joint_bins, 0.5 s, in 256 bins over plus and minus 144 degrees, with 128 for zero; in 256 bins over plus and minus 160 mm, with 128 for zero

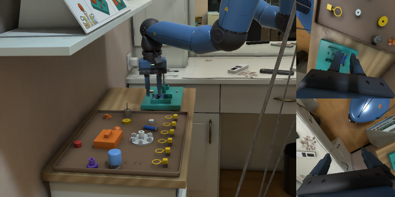R joints 35 -6 118 0 -112 -35, 335 -391 156, 0 0 -100, 0 100 0, 94. L joints -20 11 82 0 -93 -40, 481 67 68, 0 0 -100, 87 50 0, 29. Torso joints 845. Base. Camera -92 1110 481, 47 -81 -34, -87 -48 -5

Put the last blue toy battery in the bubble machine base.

128 128 128 128 128 128 255 141 118 140 128 127 155 80 128 128 128 128
